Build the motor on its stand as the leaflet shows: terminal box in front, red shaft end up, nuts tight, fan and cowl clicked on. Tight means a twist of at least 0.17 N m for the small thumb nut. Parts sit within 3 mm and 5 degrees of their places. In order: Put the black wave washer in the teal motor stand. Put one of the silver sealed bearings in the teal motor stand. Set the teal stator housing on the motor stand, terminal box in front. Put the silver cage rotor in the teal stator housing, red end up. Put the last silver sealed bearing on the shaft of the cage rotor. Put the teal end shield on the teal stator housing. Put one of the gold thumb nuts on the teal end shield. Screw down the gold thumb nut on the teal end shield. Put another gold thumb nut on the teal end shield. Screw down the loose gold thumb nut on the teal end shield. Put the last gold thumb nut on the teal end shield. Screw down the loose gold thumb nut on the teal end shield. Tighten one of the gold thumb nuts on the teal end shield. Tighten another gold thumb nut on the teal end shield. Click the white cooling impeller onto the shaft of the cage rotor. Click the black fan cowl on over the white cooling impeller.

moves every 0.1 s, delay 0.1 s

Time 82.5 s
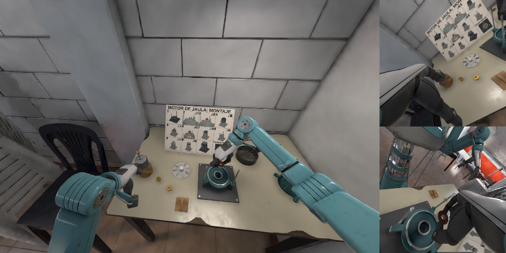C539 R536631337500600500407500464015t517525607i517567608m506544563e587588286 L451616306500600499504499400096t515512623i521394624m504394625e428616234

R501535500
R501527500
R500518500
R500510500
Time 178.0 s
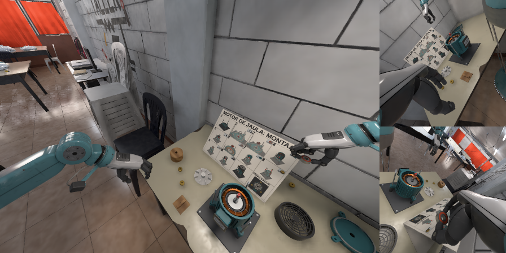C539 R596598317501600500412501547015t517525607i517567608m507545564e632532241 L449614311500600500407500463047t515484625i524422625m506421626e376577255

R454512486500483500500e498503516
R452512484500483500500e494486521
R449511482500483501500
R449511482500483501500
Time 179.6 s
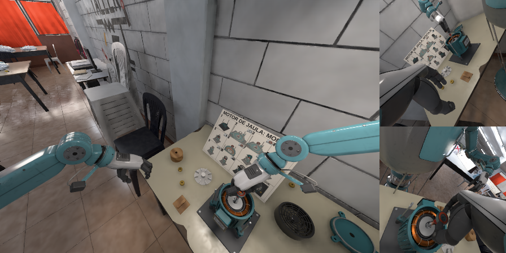C539 R541617297500600501402500483015t517525607i517567608m507545564e614525278 L449615311500600500407500463047t515484625i524422625m506421626e376577255

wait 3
R499501500
R499502500
R500504500e497500503
R500505500e496501504
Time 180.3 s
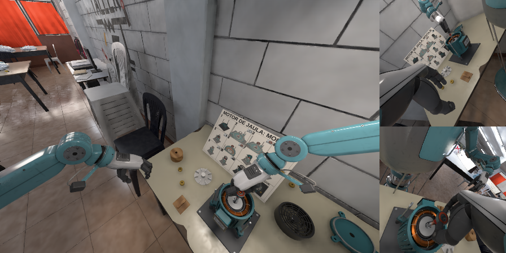C539 R542609300500600501401500484015t517525607i517567608m507545564e615517281 L451607314500600500407500464047t515484625i524422625m506421626e377569259

R500506500
R500505500
R500505501
R500505501
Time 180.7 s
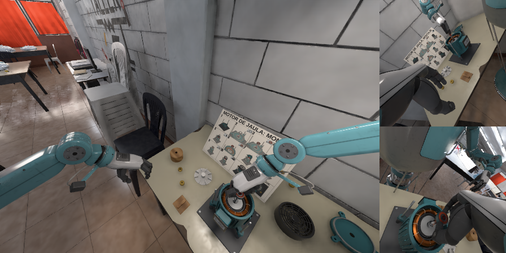C539 R540619297500600501401500483015t517525607i517567608m507545564e613526280 L449615311500600500407500463047t515484625i524422625m506421626e376577255

R500506500
R501505500
R501505500
R500505500
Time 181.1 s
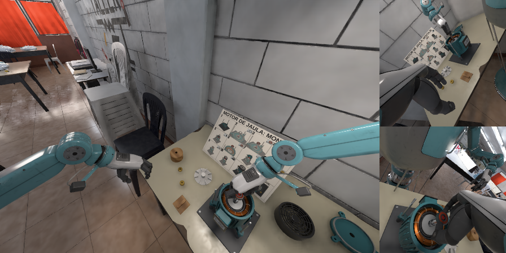C539 R541622298500600501401500483015t517525607i517567608m507545564e612527281 L449615311500600500407500463047t515484625i524422625m506421626e376577255

R500506500
R500506500
R500505500
R500505500
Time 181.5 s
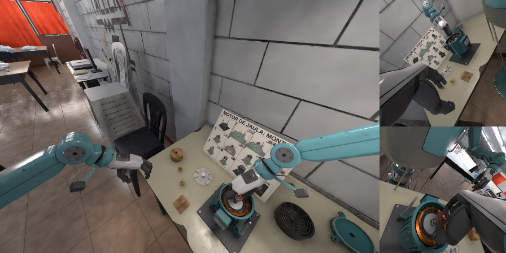C539 R541624298500600501401500483015t517525607i517567608m507545564e612529282 L449615311500600500407500463047t515484625i524422625m506421626e376577255

R500505500
R500504500
R500502500
hold
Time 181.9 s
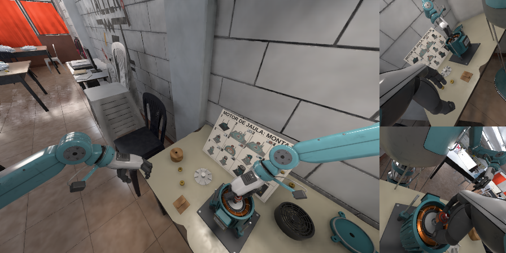C539 R541626298500600501401500483015t517525607i517567608m507545564e612530282 L449615311500600500407500463047t515484625i524422625m506421626e376577255

hold
Rt500504498i501495498
Rt500501500i500499500
R500499500t500499500i500501500
Rt500498500i500502500
Rt500497500i500502499
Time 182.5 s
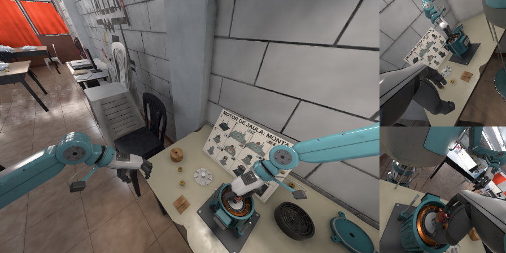C539 R541626298500600501401500483017t517525607i517568609m507545564e612530283 L449615311500600500407500463047t515484625i524422625m506421626e376577255

R500499500t500497500i500502499
R500495500t498493500i499508499m500499504
R500490500t499495500i499507500m500500506
R500480500m500500506
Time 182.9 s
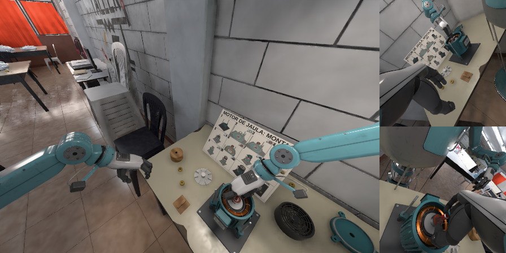C539 R541624298500600501402500483025t516519607i517574607m507544566e612529282 L449615311500600500407500463047t515484625i524422625m506421626e376577255

R500472500m500500506
R500470499m500499505e503480488
R500472499e502483489
R499479500
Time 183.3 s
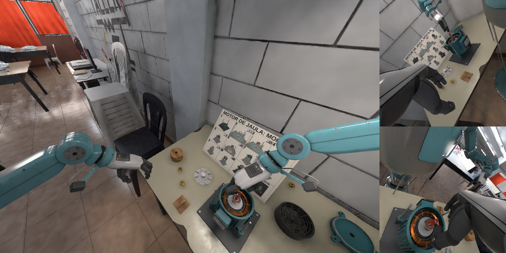C539 R541613297500600501401500483028t516517607i516576608m506543573e613523278 L449615311500600500407500463047t515484625i524422625m506421626e376577255

R500487500
R500495500
hold
hold
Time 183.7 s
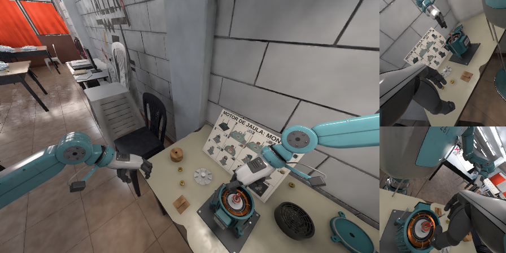C539 R540608297500600501401500483027t516517607i516576608m506543574e614520275 L449615311500600500407500463047t515484625i524422625m506421626e376577255

B502502496
B506507484
B512514468
B518520454
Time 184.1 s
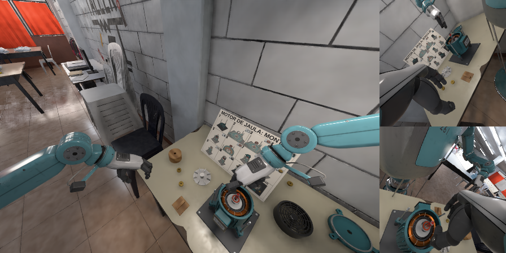C539 R541609298500600501401500484027t516517607i516576608m506543574e614520276 L450614312500600500407500464047t515484625i524422625m506421626e375577255

B523525443
R500500501 B526527436
B527528433
B526527436
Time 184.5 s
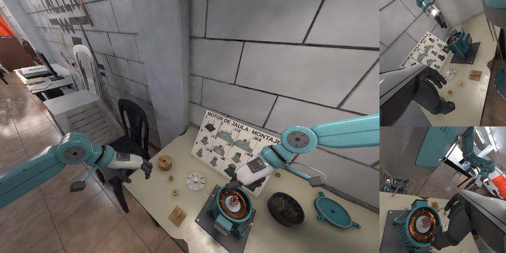C539 R540606301500600501401500486027t516517607i516576608m506543574e614518278 L449612317500600500406500466047t515484625i524422625m506421626e375575259

B523524443
B518519454
B512513468
B505506485
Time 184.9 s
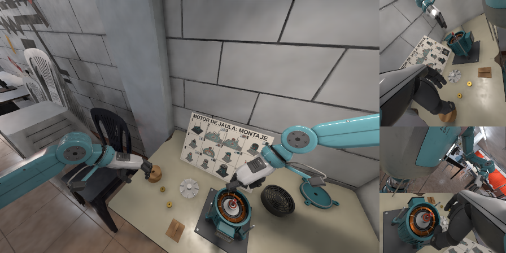C539 R547605300500600501401500485027t516517607i516576608m506543574e621516276 L456611314500600500406500465047t515484625i524422625m506421626e382573258

hold
hold
hold
hold
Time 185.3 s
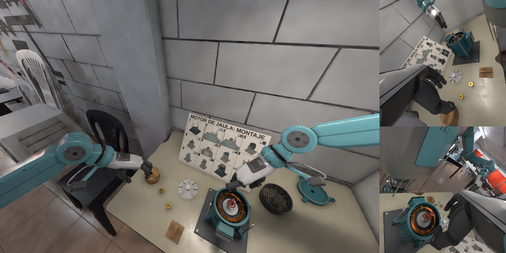C539 R546605300500600501401500483027t516517607i516576608m506543574e620516277 L455611313500600500407500464047t515484625i524422625m506421626e381573258

hold
hold
hold
Rt500498502i500504502m500501502
Rt501487510i500518506m499507517
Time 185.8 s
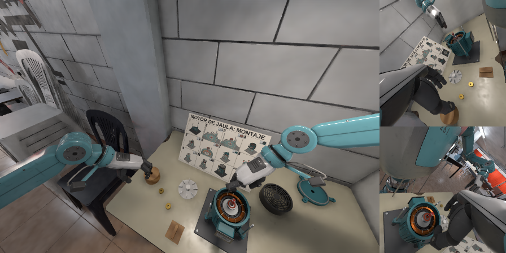C539 R546605300500600501401500483028t516517607i516577608m506543574e620516277 L455611313500600500407500464047t515484625i524422625m506421626e381573258

Rt501472512i502533505m497534538
Rt500459503i504542498m497564536
Rt497460490i505534493m498575515
Rt498474488i504520493m501551498
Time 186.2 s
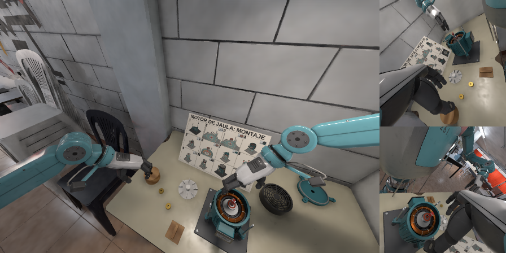C539 R546605300500600501401500483096t517483618i519617612m503589616e620516277 L455611313500600500407500464047t515484625i524422625m506421626e381573258

Rm501525494
Rt500497496m501511496
Rt500501500i500499501m500502500
R504500502500502500500t500504504i500495505m500496504
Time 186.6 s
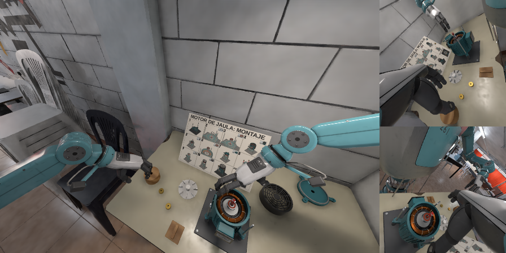C539 R546605300500600501401500483096t515464607i521630607m504629610e620516277 L455611313500600500407500464047t515484625i524422625m506421626e381573258

R510500504500504500500
R521500509500508500500t500504504i500495504m500496503
R532499514500513500500t500503503i500496503
R540499518500516500500t500501500i500498501
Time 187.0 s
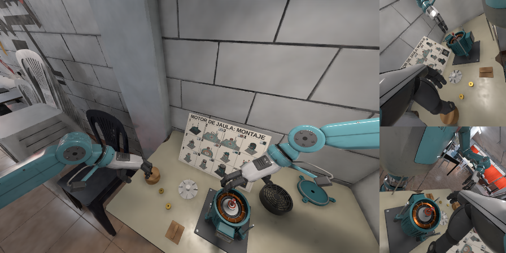C539 R553605302500600501400500492096t515469611i521624612m504624614e623517273 L455611313500600500407500464047t515484625i524422625m506421626e381573258

R544499520500518500500t500498498
R546500520500519499500t500501500e517509469
R546499520500519499500t500503502i500497502m500498501e513510473
R545499519500519499500t500507504i500494503m500497501e511513476
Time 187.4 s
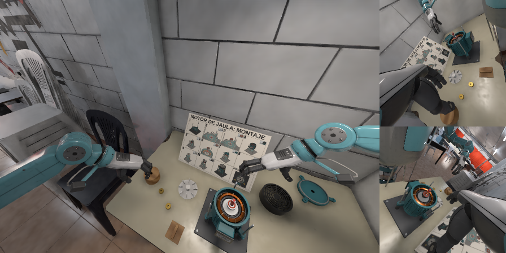C539 R571604310500600501402500519096t515469612i521623613m504623614e632523259 L455611313500600500407500464047t515484625i524422625m506421626e381573258

R544500518500518500500t500498499i500501500m500500501e509513479
R542500517500518499500t500498499i500502499m500501500e507512482
R539500515500519499500t500501501i499500500m500499500e506510482
R537500514500519499500t500500501i500501500m500501500e504506486
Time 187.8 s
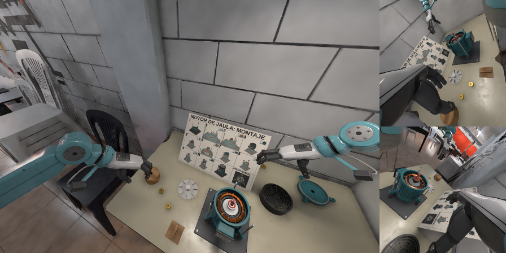C539 R589604318500600500410500544096t515470613i521621614m504622615e636529250 L455611313500600500407500464047t515484625i524422625m506421626e381573258

R537500513500519499500t500498499i500501499m500501499e502500489
R537503511500519499500t500499499i500502499e501497492
R536507510500518499500e500495496
R534512510500518500500e500497498
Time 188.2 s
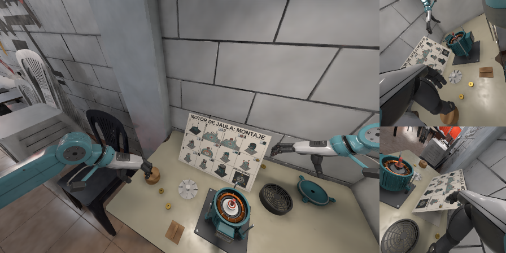C539 R605605323500600500426500567096t515470613i521622613m504623614e638530244 L455611313500600500407500464047t515484625i524422625m506421626e381573258

R532516509500519500500
R531519507500519499500
R531520506501519499500
R530521505501519499500
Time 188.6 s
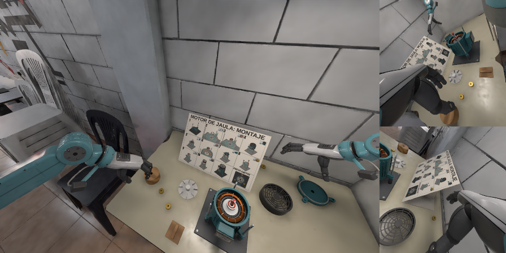C539 R619612326500600500447500585096t515471613i521623613m504623614e638531244 L455611313500600500407500464047t515484625i524422625m506421626e381573258

R528521505500518500500
R527521503500518500500e499502507
R526521502500519500500e498498510
R524522500500519499500e498499511
